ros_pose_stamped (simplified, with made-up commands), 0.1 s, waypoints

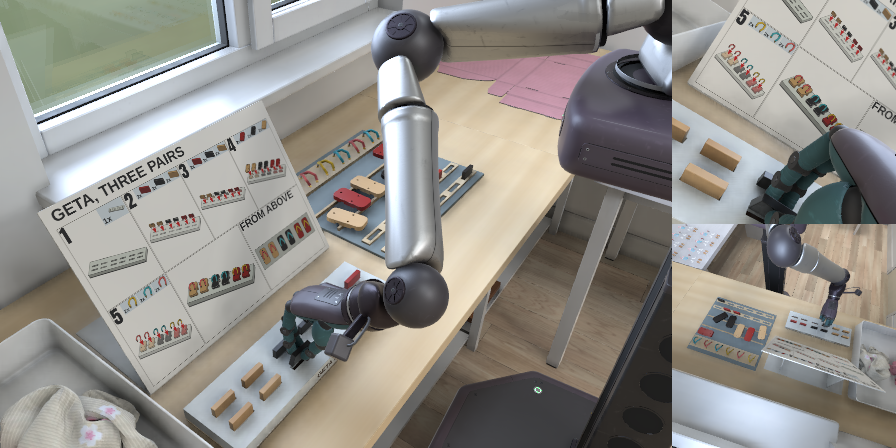R 384 406 56, 23 8 -97, 97 -12 22, 4, tips 14 36 124, 23 55 125, 6 55 125, -10 43 56, -22 42 51. Base. Camera 58 839 703, 41 -67 -61, -85 -52 0
pose: {position: {x: 0.3840, y: 0.4063, z: 0.0558}, orientation: {x: 0.738, y: 0.664, z: 0.114, w: 0.046}}
gripper: {position: 0.0036}
thumb: {thumb_x: 0.0144, thumb_y: 0.0363, thumb_z: 0.1245}
index: {index_x: 0.0234, index_y: 0.0547, index_z: 0.1255}
middle: {middle_x: 0.0065, middle_y: 0.0551, middle_z: 0.1254}
ring: {ring_x: -0.0104, ring_y: 0.0427, ring_z: 0.0559}
little: {little_x: -0.0220, little_y: 0.0420, little_z: 0.0512}
base: {forward: 0.0000, left: 0.0000, turn_left: 0.000}

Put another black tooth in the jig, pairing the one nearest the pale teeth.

pose: {position: {x: 0.3842, y: 0.4059, z: 0.0515}, orientation: {x: 0.740, y: 0.662, z: 0.111, w: 0.041}}
gripper: {position: 0.0000}
thumb: {thumb_x: 0.0149, thumb_y: 0.0474, thumb_z: 0.1212}
index: {index_x: 0.0229, index_y: 0.0493, index_z: 0.1235}
middle: {middle_x: 0.0061, middle_y: 0.0508, middle_z: 0.1231}
ring: {ring_x: -0.0106, ring_y: 0.0430, ring_z: 0.0557}
little: {little_x: -0.0213, little_y: 0.0411, little_z: 0.0508}
base: {forward: 0.0000, left: 0.0004, turn_left: 0.000}
